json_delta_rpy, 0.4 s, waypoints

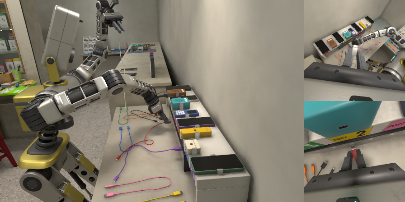R 534 128 64, 49 2 -87, 3 -100 0, 15. L 316 330 534, 51 -57 -65, -75 -67 -1, 15. Base. Camera 472 -953 610, -1 93 -37, 100 -1 -6

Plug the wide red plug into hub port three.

{"right": {"position": {"x": 5.3, "y": 0.5, "z": 0.5}, "rotation": {"roll": -0.1, "pitch": 0.2, "yaw": -0.1}, "grip": 0.00}, "left": {"position": {"x": 0.0, "y": -0.5, "z": -0.3}, "rotation": {"roll": 0.2, "pitch": 0.2, "yaw": -0.5}, "grip": 0.00}, "base": {"forward": -0.1, "left": 0.0, "turn_left": 0.0}}
